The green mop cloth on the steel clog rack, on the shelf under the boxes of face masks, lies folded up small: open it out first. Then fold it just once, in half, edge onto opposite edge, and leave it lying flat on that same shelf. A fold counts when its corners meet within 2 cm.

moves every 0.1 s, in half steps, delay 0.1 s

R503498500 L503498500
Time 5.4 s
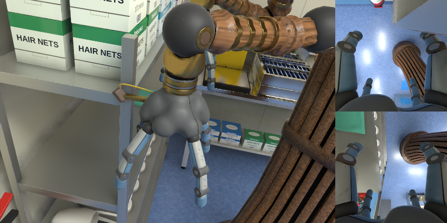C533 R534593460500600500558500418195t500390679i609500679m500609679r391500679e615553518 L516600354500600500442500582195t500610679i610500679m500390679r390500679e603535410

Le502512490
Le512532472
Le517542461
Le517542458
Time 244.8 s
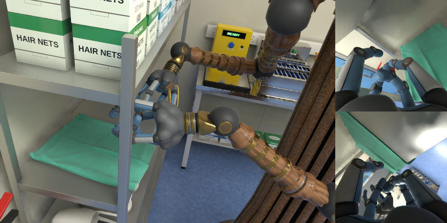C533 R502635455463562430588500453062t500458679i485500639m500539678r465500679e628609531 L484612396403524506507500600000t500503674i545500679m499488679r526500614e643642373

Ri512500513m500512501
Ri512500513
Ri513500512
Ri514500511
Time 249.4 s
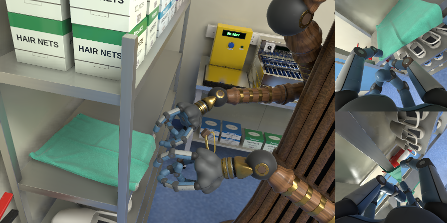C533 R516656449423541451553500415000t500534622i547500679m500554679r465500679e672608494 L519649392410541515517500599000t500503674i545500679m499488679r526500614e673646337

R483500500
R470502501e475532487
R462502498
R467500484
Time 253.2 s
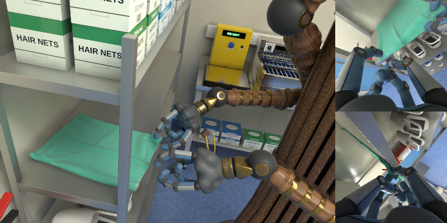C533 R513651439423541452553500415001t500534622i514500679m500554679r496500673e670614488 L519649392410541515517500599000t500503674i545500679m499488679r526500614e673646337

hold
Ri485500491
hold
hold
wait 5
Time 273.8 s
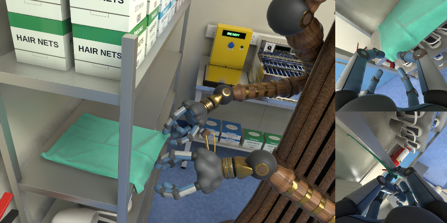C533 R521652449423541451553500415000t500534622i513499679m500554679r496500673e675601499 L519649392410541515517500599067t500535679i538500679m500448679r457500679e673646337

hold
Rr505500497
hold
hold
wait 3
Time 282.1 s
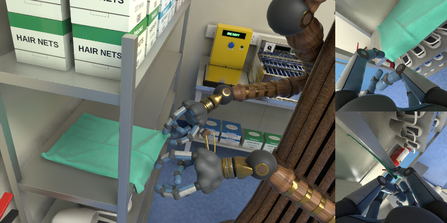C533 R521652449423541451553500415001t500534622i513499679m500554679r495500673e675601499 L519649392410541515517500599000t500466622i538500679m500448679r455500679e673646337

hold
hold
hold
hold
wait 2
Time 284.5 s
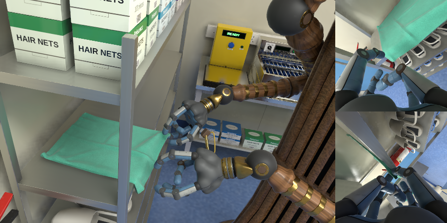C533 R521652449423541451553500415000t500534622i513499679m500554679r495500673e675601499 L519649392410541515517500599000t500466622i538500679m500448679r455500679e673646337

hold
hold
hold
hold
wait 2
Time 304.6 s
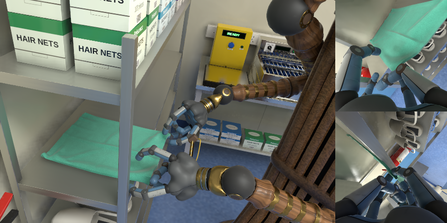C533 R521652449423541451553500415001t500534622i512499679m500554679r495500673e675601499 L505649394419541543547500588018t500466622i552500679m500428679r485500679e662647351

hold
hold
hold
hold
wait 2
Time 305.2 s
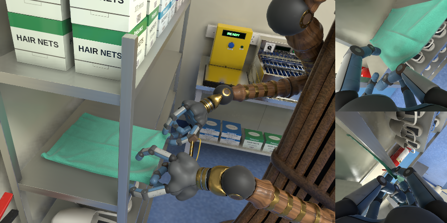C533 R521652449423541451553500415000t500534622i512499679m500554679r495500673e675601499 L505649394419541543547500588018t500466622i552500679m500428679r485500679e662647351

hold
hold
hold
hold
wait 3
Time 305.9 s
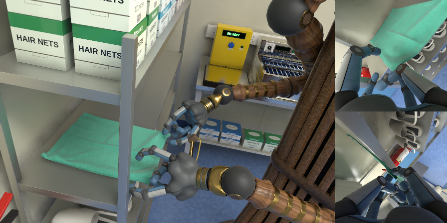C533 R521652449423541451553500415000t500534622i512499679m500554679r495500673e675601499 L505649394419541543547500588018t500466622i552500679m500428679r485500679e662647351

R503498502
R504496508
R505494513
R505494518
R505496518
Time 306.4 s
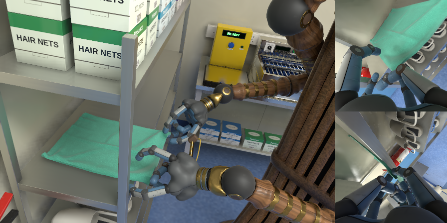C533 R521652451423541451553500415001t500534622i512499679m500554679r495500673e676599502 L505649394419541543547500588018t500466622i552500679m500428679r485500679e662647351

R505496518
R505494513
R504496508
hold
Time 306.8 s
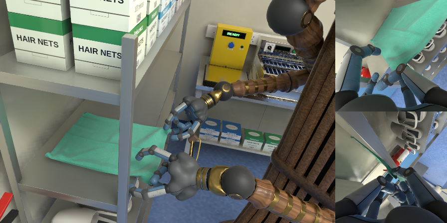C533 R522651454423541451553500415000t500534622i512499679m500554679r495500673e676596505 L505649394419541543547500588018t500466622i552500679m500428679r485500679e662647351

hold
R503498500
hold
hold
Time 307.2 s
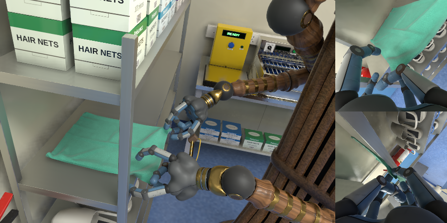C533 R522651455423541451553500415001t500534622i512499679m500554679r495500673e676596506 L505649394419541543547500588018t500466622i552500679m500428679r485500679e662647351

hold
hold
R501498498
hold
hold
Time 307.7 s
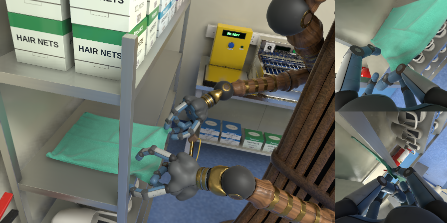C533 R522651455423541451553500415000t500534622i512499679m500554679r495500673e676596506 L505649394419541543547500588018t500466622i552500679m500428679r485500679e662647351

hold
hold
hold
hold
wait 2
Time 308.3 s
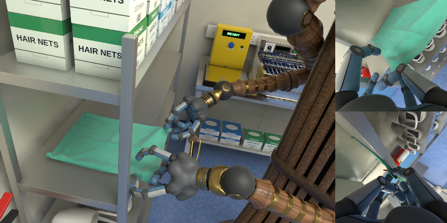C533 R522651455423541451553500415001t500534622i512499679m500554679r495500673e676596506 L505649394419541543547500588018t500466622i552500679m500428679r485500679e662647351

hold
hold
hold
hold
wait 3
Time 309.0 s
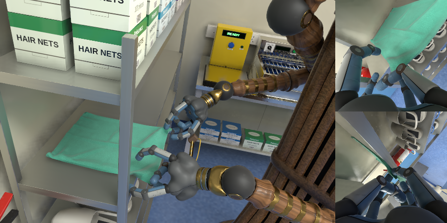C533 R522651455423541451553500415001t500534622i512499679m500554679r495500673e676596506 L505649394419541543547500588018t500466622i552500679m500428679r485500679e662647351

hold
hold
hold
hold
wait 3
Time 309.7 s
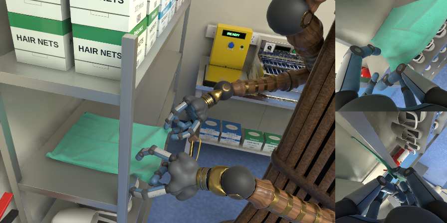C533 R522651455423541451553500415000t500534622i512499679m500554679r495500673e676596506 L505649394419541543547500588018t500466622i552500679m500428679r485500679e662647351

hold
hold
hold
hold
hold
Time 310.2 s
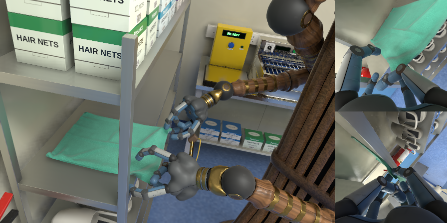C533 R522651455423541451553500415000t500534622i512499679m500554679r495500673e676596506 L505649394419541543547500588018t500466622i552500679m500428679r485500679e662647351

hold
hold
hold
hold
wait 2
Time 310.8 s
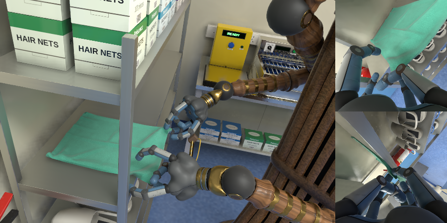C533 R522651455423541451553500415001t500534622i512499679m500554679r495500673e676596506 L505649394419541543547500588018t500466622i552500679m500428679r485500679e662647351

hold
hold
hold
hold
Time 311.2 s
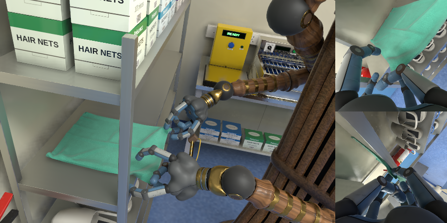C533 R522651455423541451553500415000t500534622i512499679m500554679r495500673e676596506 L505649394419541543547500588018t500466622i552500679m500428679r485500679e662647351

hold
hold
hold
hold
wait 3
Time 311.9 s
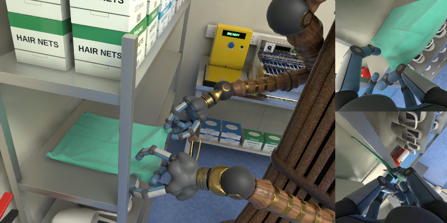C533 R522651455423541451553500415001t500534622i512499679m500554679r495500673e676596506 L505649394419541543547500588018t500466622i552500679m500428679r485500679e662647351

hold
hold
hold
hold
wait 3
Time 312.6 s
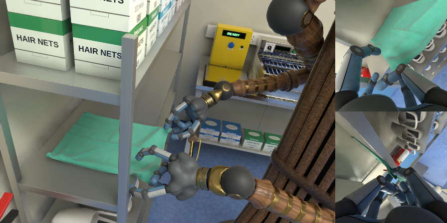C533 R522651455423541451553500415000t500534622i512499679m500554679r495500673e676596506 L505649394419541543547500588018t500466622i552500679m500428679r485500679e662647351

hold
hold
hold
hold
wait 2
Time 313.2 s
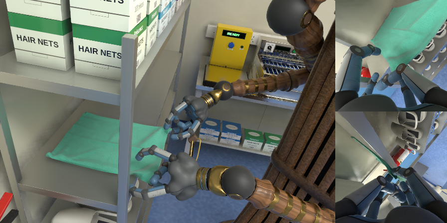C533 R522651455423541451553500415000t500534622i512499679m500554679r495500673e676596506 L505649394419541543547500588018t500466622i552500679m500428679r485500679e662647351

hold
hold
hold
hold
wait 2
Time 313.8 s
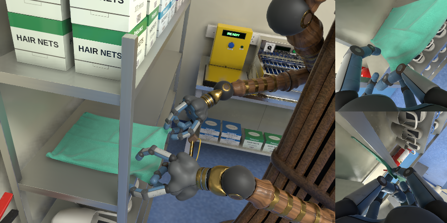C533 R522651455423541451553500415000t500534622i512499679m500554679r495500673e676596506 L505649394419541543547500588018t500466622i552500679m500428679r485500679e662647351

hold
hold
hold
hold
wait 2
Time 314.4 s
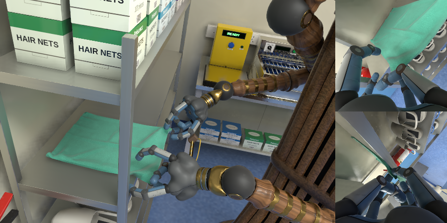C533 R522651455423541451553500415000t500534622i512499679m500554679r495500673e676596506 L505649394419541543547500588018t500466622i552500679m500428679r485500679e662647351

hold
hold
hold
hold
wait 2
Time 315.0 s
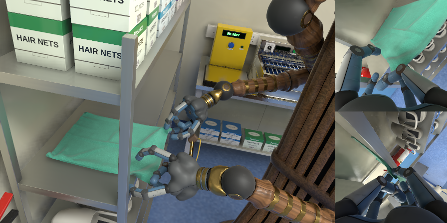C533 R522651455423541451553500415000t500534622i512499679m500554679r495500673e676596506 L505649394419541543547500588018t500466622i552500679m500428679r485500679e662647351

hold
hold
hold
hold
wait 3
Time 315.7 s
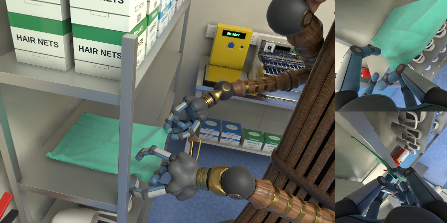C533 R522651455423541451553500415000t500534622i512499679m500554679r495500673e676596506 L505649394419541543547500588018t500466622i552500679m500428679r485500679e662647351

hold
hold
hold
hold
hold
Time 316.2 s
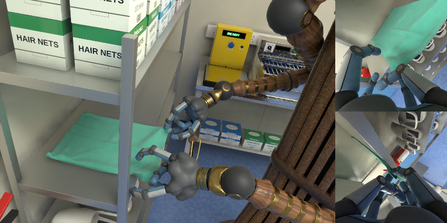C533 R522651455423541451553500415001t500534622i512499679m500554679r495500673e676596506 L505649394419541543547500588018t500466622i552500679m500428679r485500679e662647351

hold
hold
hold
hold
hold
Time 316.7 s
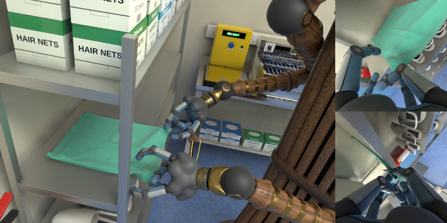C533 R522651455423541451553500415000t500534622i512499679m500554679r495500673e676596506 L505649394419541543547500588018t500466622i552500679m500428679r485500679e662647351

L505498496
L509496497
L514496498
L517496497
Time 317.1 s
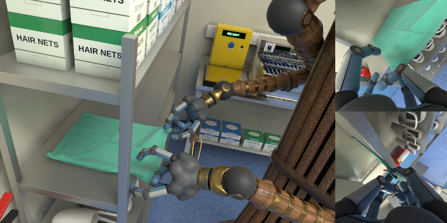C533 R522651455423541451553500415001t500534622i512499679m500554679r495500673e676596506 L507649393419541543547500588018t500466622i552500679m500428679r485500679e664647350

L514496498
L509496497
Le501502491
hold
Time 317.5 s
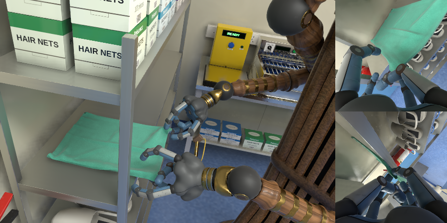C533 R522651455423540451553500415000t500534622i512499679m500554679r495500673e676596505 L509648393419541543547500588018t500466622i552500679m500428679r485500679e665647348

hold
hold
hold
hold
hold
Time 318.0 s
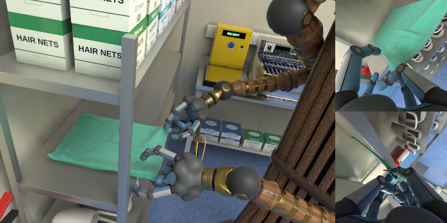C533 R522651455423541451553500415001t500534622i512499679m500554679r495500673e676596505 L509648393419541543547500588018t500466622i552500679m500428679r485500679e665647347

hold
hold
hold
hold
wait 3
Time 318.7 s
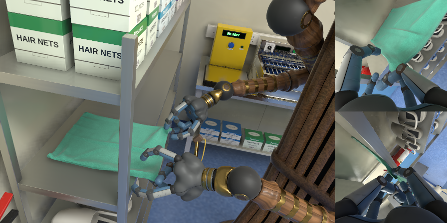C533 R522651455423541451553500415000t500534622i512499679m500554679r495500673e676596505 L509649393419541543547500588018t500466622i552500679m500428679r485500679e665647347

hold
hold
hold
hold
hold
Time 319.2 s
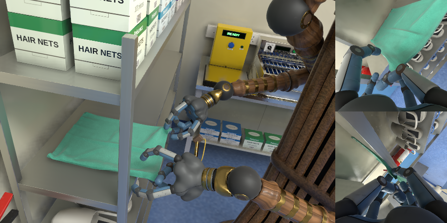C533 R522651455423541451553500415000t500534622i512499679m500554679r495500673e676596505 L509649393419541543547500588018t500466622i552500679m500428679r485500679e665647347

hold
hold
hold
hold
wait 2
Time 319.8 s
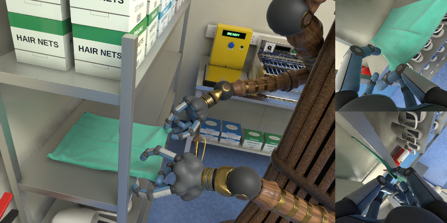C533 R522651455423541451553500415000t500534622i512499679m500554679r495500673e676596505 L509649393419541543547500588018t500466622i552500679m500428679r485500679e665647347

hold
hold
hold
hold
hold
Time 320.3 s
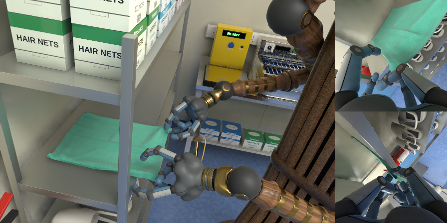C533 R522651455423541451553500415000t500534622i512499679m500554679r495500673e676596505 L509649393419541543547500588018t500466622i552500679m500428679r485500679e665647347

hold
hold
hold
hold
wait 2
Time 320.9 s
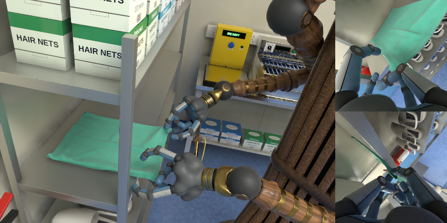C533 R522651455423541451553500415001t500534622i512499679m500554679r495500673e676596505 L509649393419541543547500588018t500466622i552500679m500428679r485500679e665647347

hold
hold
hold
hold
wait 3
